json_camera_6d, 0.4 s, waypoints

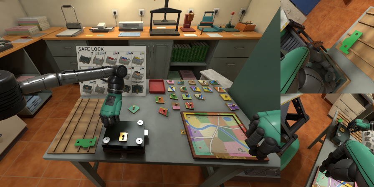R 291 147 290, 2 76 65, -100 -4 7, 0, tips 15 60 118, 22 44 123, 5 40 120, -11 42 58, -22 41 52. L -129 123 519, 1 76 65, 28 -63 73, 15, tips 15 -29 124, 24 -58 126, 7 -60 125, -10 -40 60, -21 -39 55. Base. Head 6 34. Camera 1307, -1 -76 -65
{"right": {"position": [0.291, 0.147, 0.290], "rotation": [-0.083, 0.652, -0.753, -0.996, -0.042, 0.074], "gripper": 0.000, "thumb": [0.015, 0.060, 0.118], "index": [0.022, 0.044, 0.123], "middle": [0.005, 0.040, 0.120], "ring": [-0.011, 0.042, 0.058], "little": [-0.022, 0.041, 0.052]}, "left": {"position": [-0.129, 0.123, 0.519], "rotation": [-0.960, -0.174, 0.218, 0.279, -0.627, 0.727], "gripper": 0.015, "thumb": [0.015, -0.029, 0.124], "index": [0.024, -0.058, 0.126], "middle": [0.007, -0.060, 0.125], "ring": [-0.010, -0.040, 0.060], "little": [-0.021, -0.039, 0.055]}, "base": [0.000, 0.000, 0.000], "head": [0.110, 0.591]}

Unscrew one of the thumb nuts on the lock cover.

{"right": {"position": [0.291, 0.147, 0.290], "rotation": [-0.083, 0.652, -0.754, -0.996, -0.042, 0.074], "gripper": 0.000, "thumb": [0.016, 0.058, 0.119], "index": [0.022, 0.043, 0.123], "middle": [0.006, 0.044, 0.122], "ring": [-0.011, 0.041, 0.059], "little": [-0.021, 0.041, 0.054]}, "left": {"position": [-0.128, 0.123, 0.520], "rotation": [-0.972, 0.163, -0.171, -0.236, -0.629, 0.741], "gripper": 0.000, "thumb": [0.016, -0.040, 0.121], "index": [0.022, -0.049, 0.123], "middle": [0.006, -0.053, 0.122], "ring": [-0.010, -0.041, 0.057], "little": [-0.021, -0.040, 0.053]}, "base": [0.000, 0.000, 0.000], "head": [0.110, 0.591]}
